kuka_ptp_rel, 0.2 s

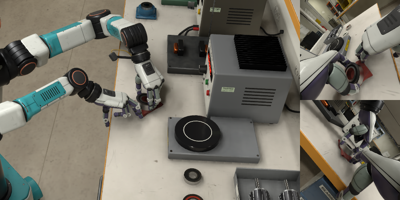R joints 125 -10 -93 90 -123 56 -121, 512 328 -1, 31 13 -94, 53 80 29, 93, tips 15 -10 122, 23 96 121, 6 105 123, -9 31 78, -18 32 70. L joints -2 91 44 111 91 -77 14, 517 424 30, 0 0 -100, -99 14 0, 59, tips 16 -10 123, 24 -86 123, 7 -82 123, -8 -28 64, -17 -31 56. Torso joints 135. Camera 1336 -419 1075, -51 54 -67, 69 72 5

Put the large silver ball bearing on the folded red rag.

R: PTP_REL {A1 -0.09, A2 0.58, A3 0.80, A4 -0.13, A5 1.39, A6 -0.47, A7 -0.64}
R: GRIP(92.5)
R: SET_index({index_x 0.1, index_y 2.3, index_z -1.5})
L: PTP_REL {A1 0.41, A2 0.52, A3 0.25, A4 -0.12, A5 0.10, A6 -0.46, A7 0.04}
L: GRIP(43.5)
